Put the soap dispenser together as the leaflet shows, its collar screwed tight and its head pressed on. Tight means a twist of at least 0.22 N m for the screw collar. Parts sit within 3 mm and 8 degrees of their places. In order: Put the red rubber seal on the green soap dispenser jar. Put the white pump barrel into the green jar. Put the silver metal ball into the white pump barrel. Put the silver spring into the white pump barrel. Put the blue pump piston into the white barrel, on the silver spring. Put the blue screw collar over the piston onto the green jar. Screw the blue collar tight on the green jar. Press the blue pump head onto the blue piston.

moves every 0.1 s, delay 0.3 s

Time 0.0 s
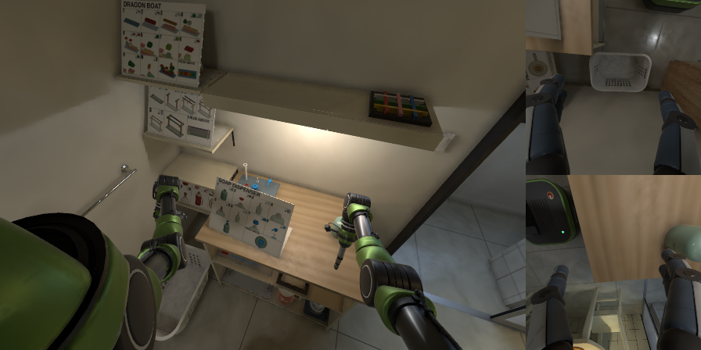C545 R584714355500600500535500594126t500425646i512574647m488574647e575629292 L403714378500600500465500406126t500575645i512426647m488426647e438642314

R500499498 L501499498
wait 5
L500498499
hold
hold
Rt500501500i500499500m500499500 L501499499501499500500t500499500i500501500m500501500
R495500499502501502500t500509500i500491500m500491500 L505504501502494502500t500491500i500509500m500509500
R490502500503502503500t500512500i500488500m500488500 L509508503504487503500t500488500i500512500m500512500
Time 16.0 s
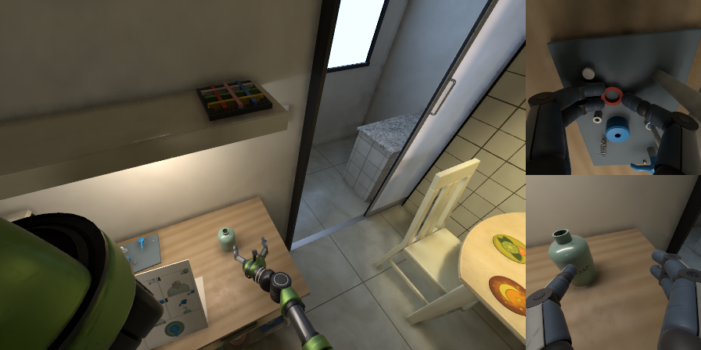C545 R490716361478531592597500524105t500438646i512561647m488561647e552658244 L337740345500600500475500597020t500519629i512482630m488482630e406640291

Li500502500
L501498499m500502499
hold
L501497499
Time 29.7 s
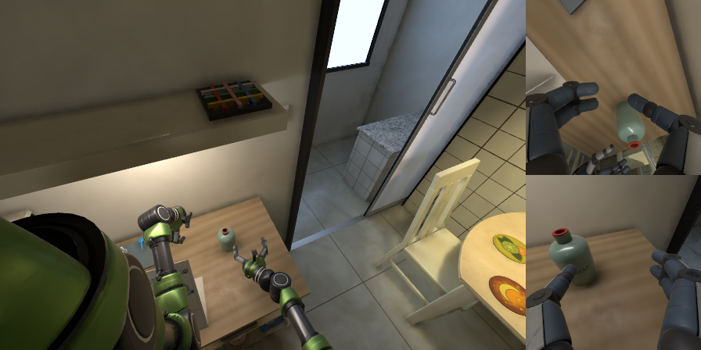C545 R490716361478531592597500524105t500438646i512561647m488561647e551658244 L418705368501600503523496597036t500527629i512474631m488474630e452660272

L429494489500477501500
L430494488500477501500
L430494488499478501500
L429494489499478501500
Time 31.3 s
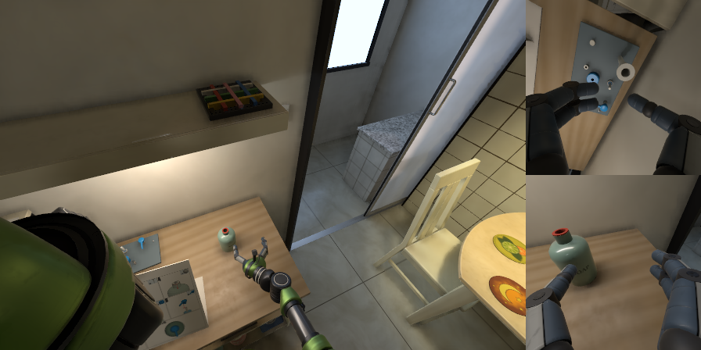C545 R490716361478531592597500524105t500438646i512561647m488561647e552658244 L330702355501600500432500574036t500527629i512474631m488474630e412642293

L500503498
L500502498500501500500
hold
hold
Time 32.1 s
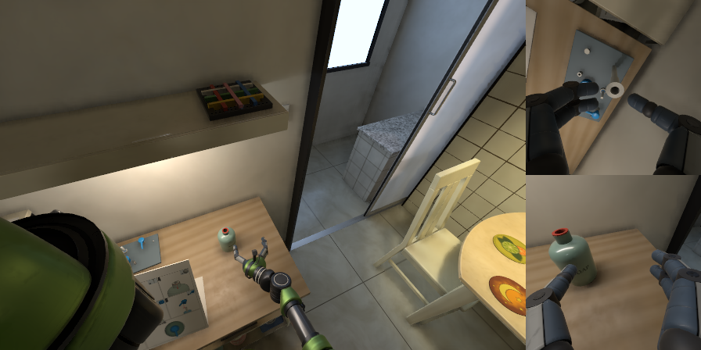C545 R490716361478531592597500524105t500438646i512561647m488561647e552658244 L327705355500600500430500572036t500527629i512474631m488474630e411641293

L501513498
L501510498
hold
L500501498500501500500
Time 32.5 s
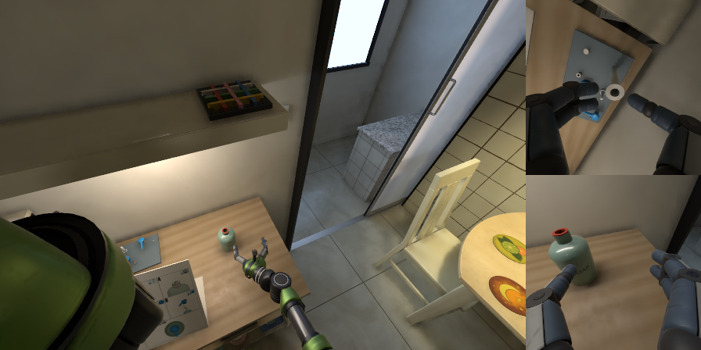C545 R490716361478531592597500524105t500438646i512561647m488561647e552658244 L327707354500600500430500571036t500527629i512474631m488474630e410641294

hold
hold
hold
L501499499t500496500i500504500m500504500
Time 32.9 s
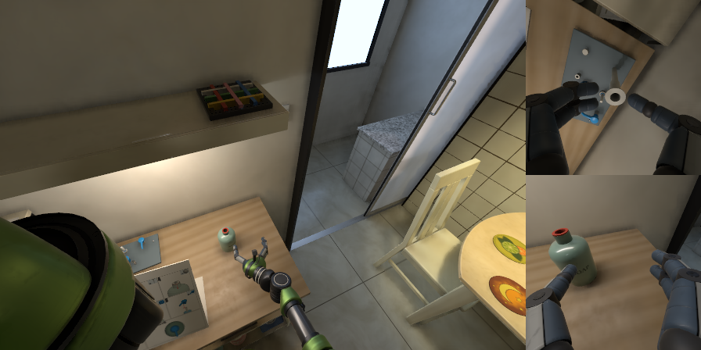C545 R490716361478531592597500524105t500438646i512561647m488561647e552658244 L327709354500600500430500571036t500527629i512474631m488474630e410641294

Lt500495500i500505500m500505500
Lt500495500i500505500m500505500
Lt500495500i500505500m500505500
Lt500495500i500505500m500505500
Lt500501500i500505500m500505500
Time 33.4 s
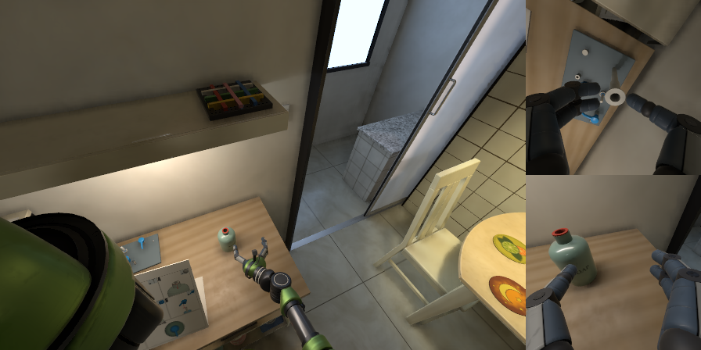C545 R490716361478531592597500524105t500438646i512561647m488561647e552658244 L327709354500600500430500572030t500524629i512477631m488477630e410641294

Li500505500m500505500
Li500505500m500505500
Li500505500m500505500
L500498499i500505500m500505500
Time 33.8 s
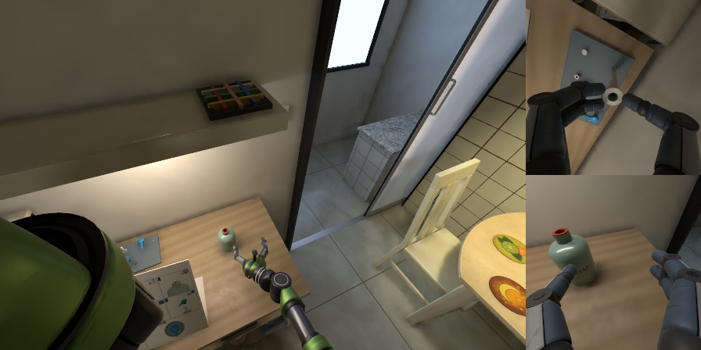C545 R490716361478531592597500524105t500438646i512561647m488561647e552658244 L327709354500600500430500572020t500521629i512483631m488483630e410641294

L500497499t500499500i500501500m500501500
L500497499500499500500t500496498i500501499m500501499
L500495499
L500487499t500496499i500502499m500502499
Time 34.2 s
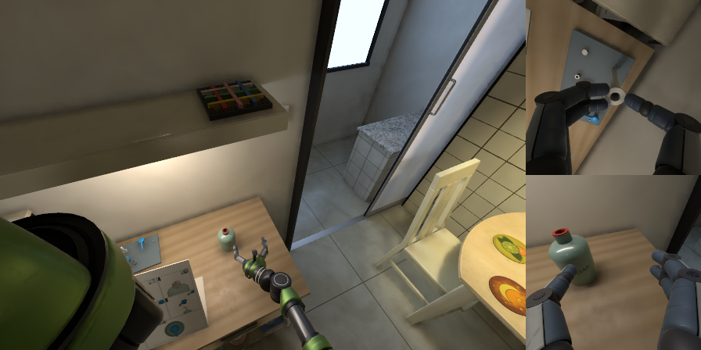C545 R490716361478531593597500524105t500438646i512561647m488561647e552658244 L327709354500600500430500572018t500523629i512487631m488487631e410641294

L501477499
L501467499t500498500i500502499
L501459499t500498500m500503499
L500455498i500503499
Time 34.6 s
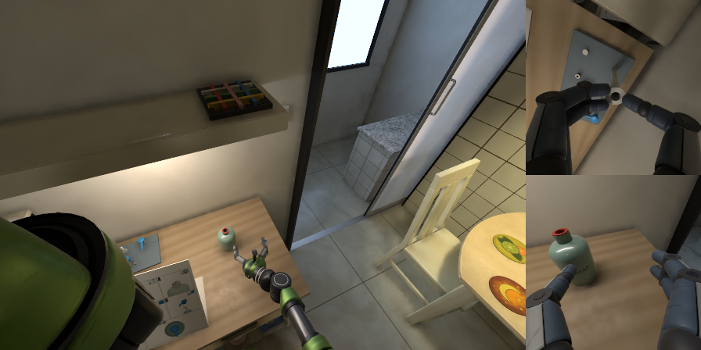C545 R490716361478531592597500524105t500438646i512561647m488561647e552658244 L326707354500600500430500571014t500519628i512488630m488488630e410641294

L500454498
L500458498500500500500
L500464498t500498499
L501476498
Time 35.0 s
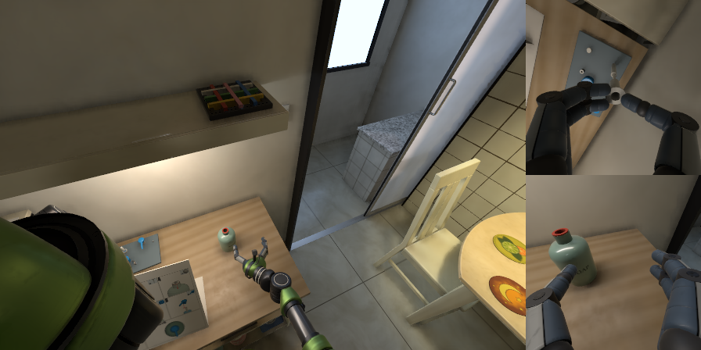C545 R490716361478531593597500523105t500438646i512561647m488561647e552658244 L326695355500600500430500571013t500518628i512489631m488488631e411641294

L501486498
hold
hold
hold
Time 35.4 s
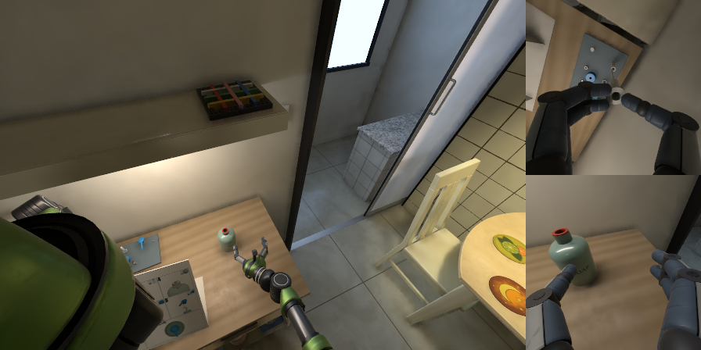C545 R490716361478531593597500524105t500438646i512561647m488561647e552658244 L326685354500600500430500571012t500518628i512489631m488489630e410641294

hold
L520497502500505500500
L540495505501510500500
L561493508501515501500
L571492509501517501500
